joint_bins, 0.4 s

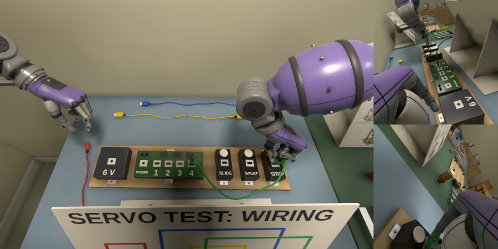R joints 114 39 -128 119 -92 101 -14, 299 -250 889, -38 -4 -93, -3 -100 6, 2, tips 13 36 123, 15 62 126, 6 45 63, -10 43 56. L joints 91 70 -85 90 129 -83 -69, 360 286 948, -40 -7 -91, -4 100 -6, 14, tips 15 -26 124, 15 -67 125, 6 -43 74, -10 -40 66. Torso joints 467. Base. Head 0 59. Camera 137 0 1340, 52 0 -86, 0 -100 0

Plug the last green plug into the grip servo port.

128 128 128 128 128 128 128 40 126 99 138 123 156 139 128 127 134 128 126 134 128 128 128 128 128 128 128 35 128 128 128 128 128 128 128 128 128 128 128 128 128 128 128 128 128 128
